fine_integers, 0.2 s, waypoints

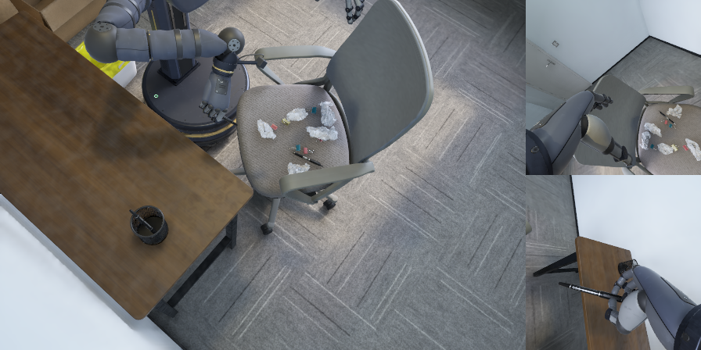R 471 -370 904, -29 -24 -93, 67 -74 -2, 1, tips 18 35 106, 19 57 108, 7 45 63, -11 43 56, -22 42 51. L 584 29 1095, 0 0 -100, -100 0 0, 96, tips 15 12 123, 21 -106 124, 4 -106 125, -13 -107 122, -28 -104 102. Camera 930 -815 1927, -20 35 -92, 78 63 7
47125,-36957,90405,27721,10720,-5498,68,1782,3503,10617,1923,5665,10778,665,4477,6312,-1055,4306,5584,-2201,4189,5099,58429,2878,109467,22207,-22199,-16,9600,1502,1196,12309,2112,-10563,12425,399,-10617,12531,-1256,-10692,12153,-2816,-10435,10223

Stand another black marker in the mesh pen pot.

48414,-48735,95129,26137,10373,-8158,0,1818,3909,10406,1988,5176,10527,663,4468,6323,-982,4264,5689,-2141,4111,5247,58404,2909,109555,22214,-22196,-13,9600,1501,1196,12309,2112,-10563,12425,399,-10616,12531,-1256,-10692,12153,-2816,-10435,10224
